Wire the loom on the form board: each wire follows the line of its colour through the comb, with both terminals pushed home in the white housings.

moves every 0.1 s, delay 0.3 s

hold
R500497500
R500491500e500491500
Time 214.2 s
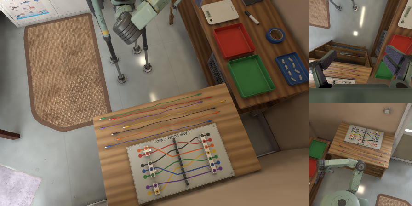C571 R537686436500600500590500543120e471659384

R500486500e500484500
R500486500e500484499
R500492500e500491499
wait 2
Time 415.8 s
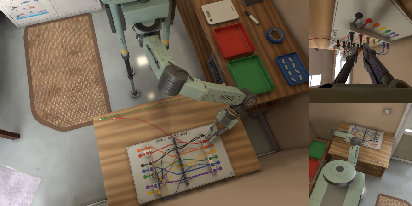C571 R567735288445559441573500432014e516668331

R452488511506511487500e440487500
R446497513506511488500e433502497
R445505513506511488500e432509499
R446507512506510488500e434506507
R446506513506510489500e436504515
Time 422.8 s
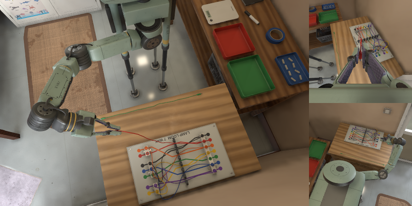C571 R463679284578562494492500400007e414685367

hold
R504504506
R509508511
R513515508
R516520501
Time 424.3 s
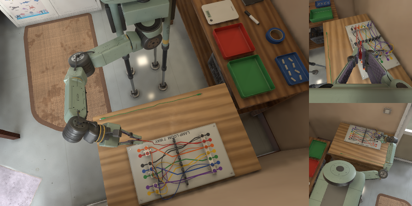C571 R480697277579562494492500400007e415693363

hold
R503501490500500498500
R507503479500500496500
R512506467499500494500
R516506460499501492500
R523509460499501493500
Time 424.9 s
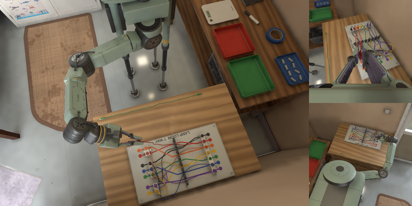C571 R481697276579561493492500400007e415694361

R530513464499501495500
R534520473499501497500
R531526485
R513535500
R492539514
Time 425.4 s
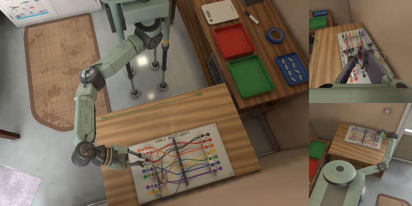C571 R493702255586550493492501400007e430700343

R480541522
R480541524e478525526
R488539524e481522526
R495536523
R497530515
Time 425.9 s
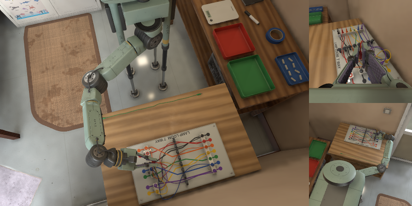C571 R495720258586550492491500400007e425711349

R497524506
R498516502
R499507500
R499502500
hold
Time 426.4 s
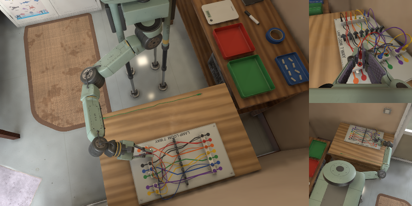C571 R491739267586550492491500400007e419722359

hold
hold
R500502500
R500505501
R500506501
R500505500
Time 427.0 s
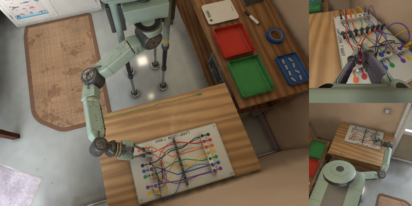C571 R491740267586550492491500400007e419722359

R500504500
hold
R500503500
hold
hold
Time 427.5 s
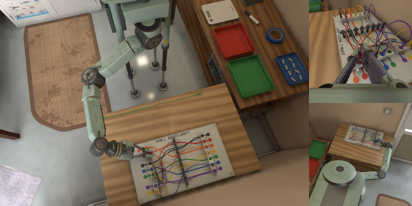C571 R491742267586550492491500400007e419724360

R499503500
R498504500
R497504500
R497504500
hold
hold
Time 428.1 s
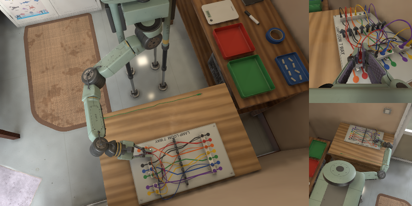C571 R491742267587549492491500400007e419724360

R495503500
R492502500
R491502500
R492502500
R492502501
R493502501
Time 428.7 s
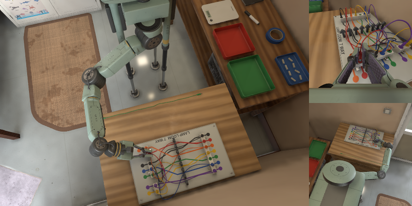C571 R490742267587548492491499400008e419724360

hold
R497502500
R499501500
R501500501
R501502501
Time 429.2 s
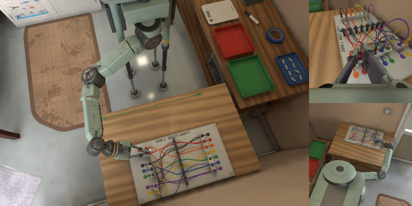C571 R487741267587549492491500400008e419724360

R501504501
R501505501
hold
hold
R501508500
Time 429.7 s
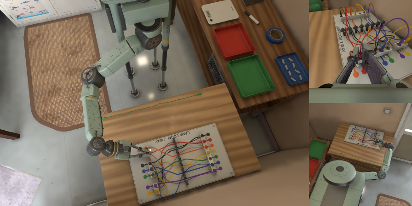C571 R487741267587549492491499400008e418724361

R501511500
R501513500
R501514500
R501512500
R501513500
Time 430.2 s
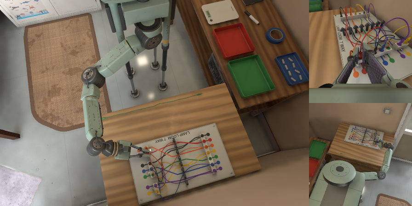C571 R487742268587549492491499400008e419724361

hold
R501513500
hold
hold
R501506500
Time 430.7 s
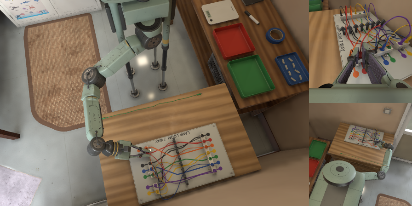C571 R487743268587548492491499400008e419725361

R501501500
R501499500
R500497500
hold
R500497500
hold
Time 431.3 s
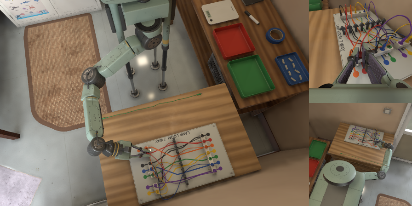C571 R487743268586550492491500400007e419725361

hold
R500499500500500500500
hold
hold
hold
R500500500500500499510
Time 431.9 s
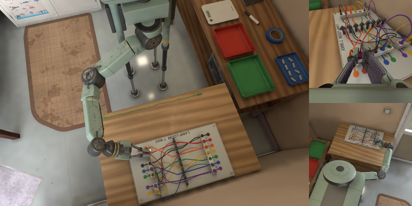C571 R487743268586551493491500400007e419724360

R500500500500500499506
R500500500500500500500
hold
R498498501
R493492501
R489486501
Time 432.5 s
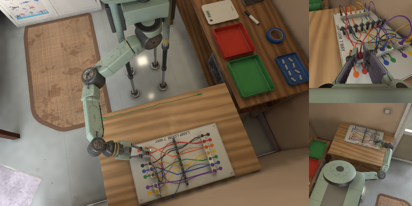C571 R488743267586550493491500400014e419724360

R487483501
R488486501
R494493501
R499498500
R500500500
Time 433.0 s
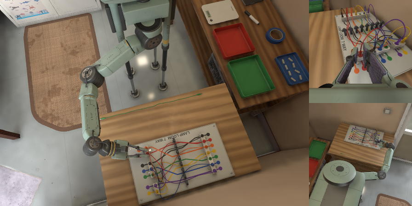C571 R483738268586550493491500400014e418721361

hold
R501495502499499501500
R505482505499498505500
R511472512499497510518
R520469521499496514500
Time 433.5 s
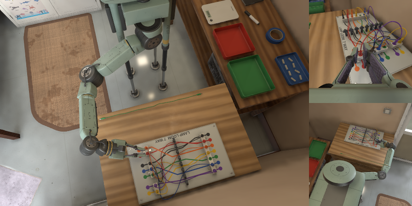C571 R482736268586550493492500400014e417720361

R527476529499496516500
R532489534499496516500
R534499537499495514500
R536504538499495514500
R535505538499496514500e502472500
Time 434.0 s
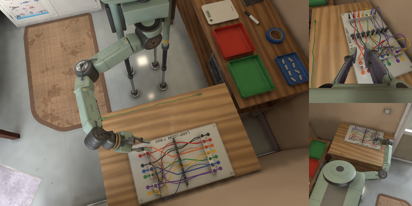C571 R490723277575566496497497400024e415706362

R535505538499496513500e505468498
R536506538499495513500e510467493
R536506538499495514500e514470488
R536505538499496514500e520468484
R536505538499496514500e525466482
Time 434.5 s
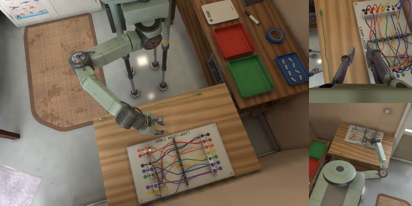C571 R511725299552585500507495400032e416687362

R534505537499496513500
R534505538500495513500e534481473
R536505538500495514500e540498462
R536506538499496514500e547502460
R536508537499496513500e553501463
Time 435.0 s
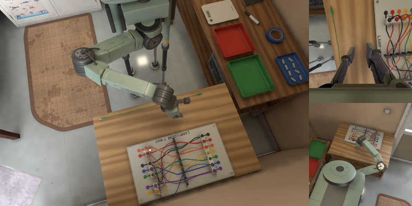C571 R528728318531595500515496401032e427673354

R535511537499496512500e557500467
R533516535499497510500e557507470
R528522529500498506500e546508479
R523526525e536508486
R516522517500500500500e524506492
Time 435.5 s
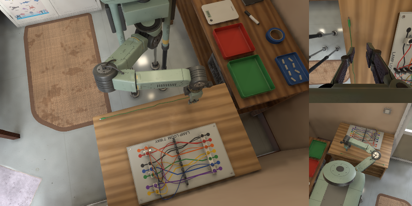C571 R550733340504600500524499403032e460672331

R510515511
R504507505
R501502501
hold
hold
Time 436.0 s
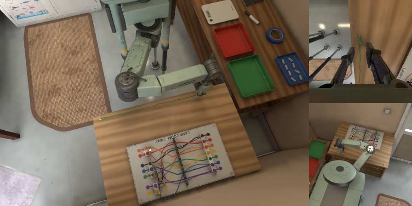C571 R559744350500600500525500403032e472675327

R500509499500500500482
R500518499
R500520500
R500517500
R500514500
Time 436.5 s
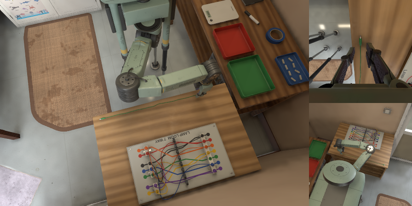C571 R559746350500600500525500403030e473677326

R500513500
R500508500
hold
hold
R500500500500500500493
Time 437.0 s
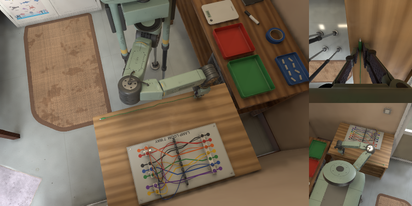C571 R559754350500600500525500403014e473680325

R500500500500500500493
R500500500500500500487
hold
hold
hold
